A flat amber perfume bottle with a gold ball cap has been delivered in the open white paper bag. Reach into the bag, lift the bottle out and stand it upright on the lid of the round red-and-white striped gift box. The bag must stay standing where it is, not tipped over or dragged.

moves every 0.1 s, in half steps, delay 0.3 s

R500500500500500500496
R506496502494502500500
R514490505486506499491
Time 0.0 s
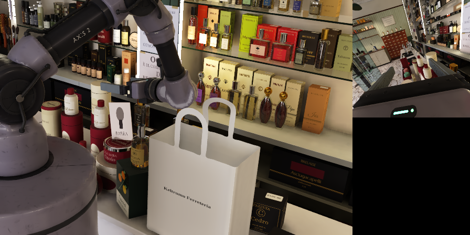C522 R459607573427515567568506573110e476529500

R524488509480508499500
R533486510476512499486
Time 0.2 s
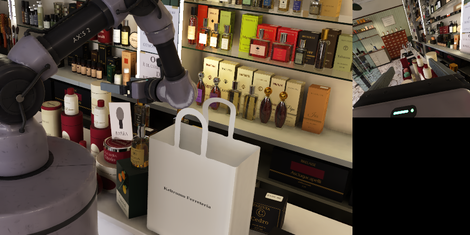C522 R459607573427515567568507573110e476529500

R539488510474514497500
R543490510472514497495
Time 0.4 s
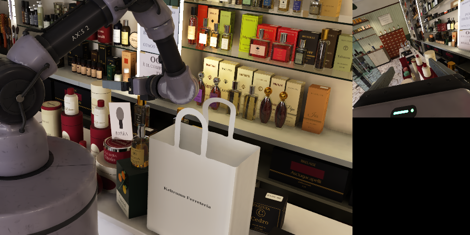C522 R461605574429520568570512570102e475527499

R547494510472516497500
R551496509474518497495
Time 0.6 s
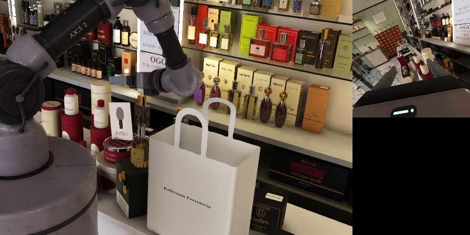C522 R465604575432526569574518565096e474524498

R552498507474520497500
R552502507474520497495
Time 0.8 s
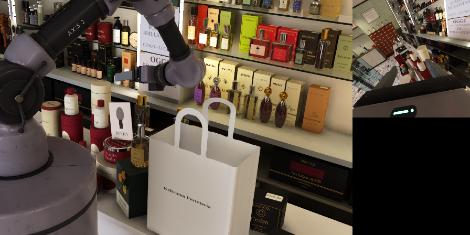C522 R470603576436534569577525559091e473521496

R554506507474520495500
R554508505474520495494
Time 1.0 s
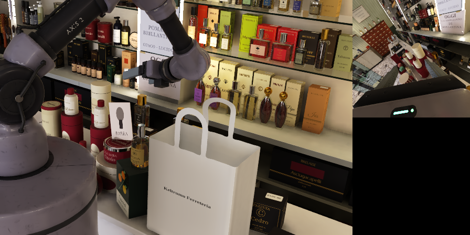C522 R476603576441541570581530551086e472519494

R554510503476522495500
R556512505476522495495
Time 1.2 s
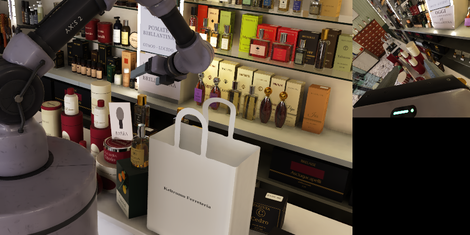C522 R482603577446548569584534541081e471518493

R558514505476524493500
R558518503476524493495
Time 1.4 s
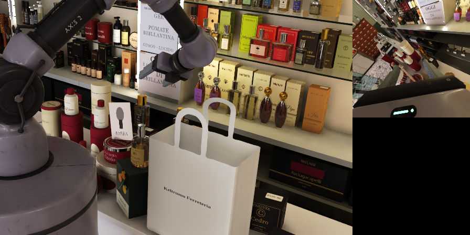C522 R488604578452556568587537531075e471517493

R558520501478524493500
R560522501480526493495
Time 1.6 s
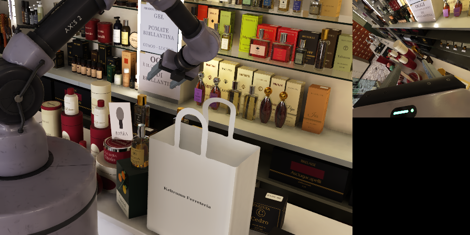C522 R495605578458562566590539520070e471517493

R560524501480528491500
R560526501479526489495
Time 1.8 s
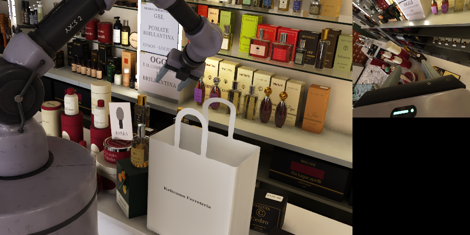C522 R501607578465569564592538508065e471517493

R560528499479526489500
R562532497481528489496
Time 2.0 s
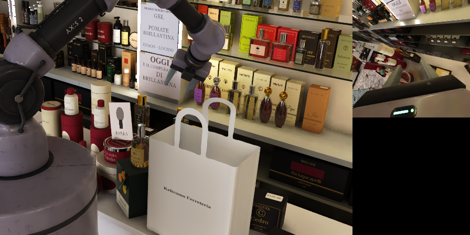C522 R508610578473574561593537496060e472518494

R564536495483528489500
R564538495485528489500
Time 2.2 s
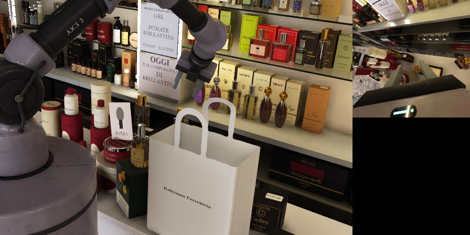C522 R515613578481580557593533484055e472520495

R564542493485528487500
R566546489485528487500
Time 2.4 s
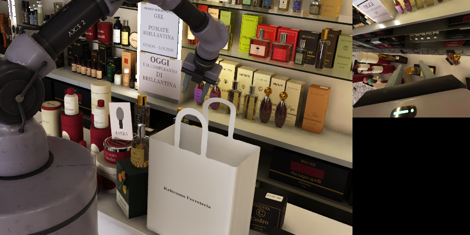C522 R522616577490584553592529472051e473521496

R567550487487526485500
R567556483489526485500
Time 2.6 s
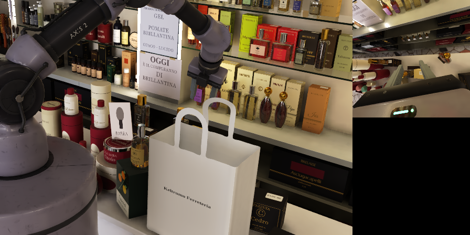C522 R529620576498587549589524461051e475524497

R567562479489526485500
R567570475491526486500
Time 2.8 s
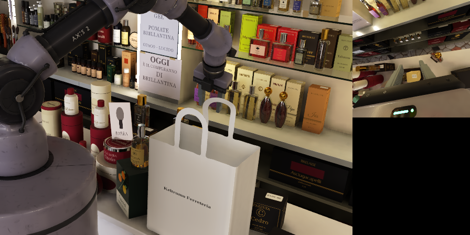C522 R536625575507589544586518451051e476527499

R561572473491522486500
R553572473493518488500
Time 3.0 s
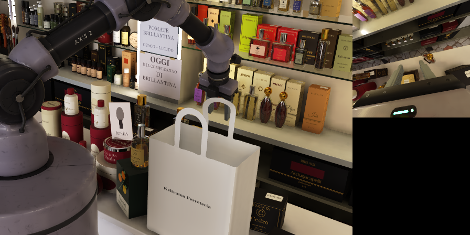C522 R544632573515590540581511443051e478532501

R539560480496514492500
R525546489496508494500
